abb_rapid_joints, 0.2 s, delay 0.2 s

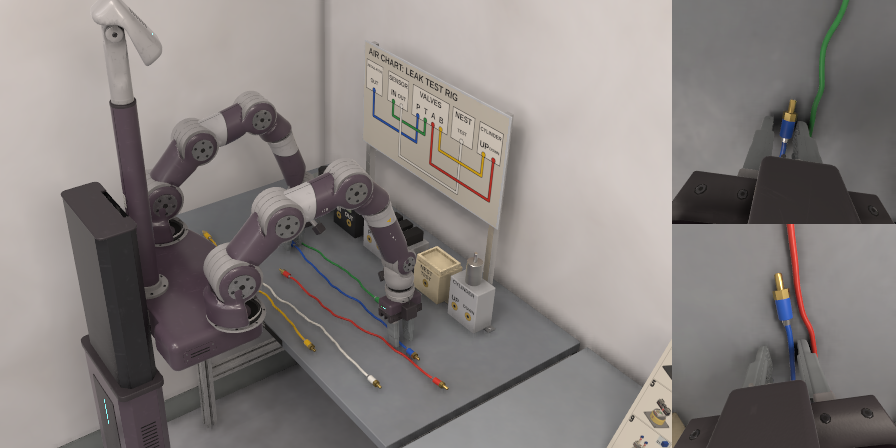R joints 9 42 22 93 -16 22 96, 458 -276 13, 0 -10 -99, -100 1 0, 32. L joints -4 42 22 96 -37 25 129, 451 216 15, 1 26 -97, 100 0 1, 25. Torso joints 756. Base. Camera -612 -1555 1438, 47 69 -55, 83 -56 0
T_ROB_R: MoveAbsJ [9.2,42.3,22.4,92.7,-15.7,22.2,95.7], vmax, fine, tool0;
T_ROB_R: g_MoveTo 31.5;
T_ROB_L: MoveAbsJ [-4.4,42.4,21.8,95.9,-36.8,25.3,128.9], vmax, fine, tool0;
T_ROB_L: g_MoveTo 25.2;
Set_torso [756.1];
Set_base [0.0,0.0,0.0];

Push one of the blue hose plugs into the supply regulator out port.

T_ROB_R: MoveAbsJ [9.3,40.9,23.9,94.4,-18.0,20.2,97.9], vmax, fine, tool0;
T_ROB_L: MoveAbsJ [-4.8,42.3,22.0,95.8,-37.1,25.5,129.5], vmax, fine, tool0;
T_ROB_L: g_MoveTo 25.3;
Set_base [-0.1,0.1,0.0];
